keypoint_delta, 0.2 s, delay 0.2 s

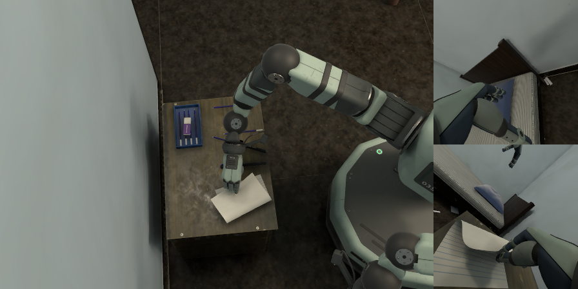R -10 1248 427, 1 94 -33, -18 -33 -93, 0, tips 11 36 105, 14 45 106, 5 37 58, -8 35 51. L 185 1043 50, 0 100 0, 65 0 76, 81, tips 13 10 103, 18 -89 104, 3 -89 105, -11 -90 102. Camera 1677, -5 91 42, 100 5 0

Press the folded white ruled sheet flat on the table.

R500500500501501504499499496t502508498i501492497m500500500r500500500 L500500500500500500500500500
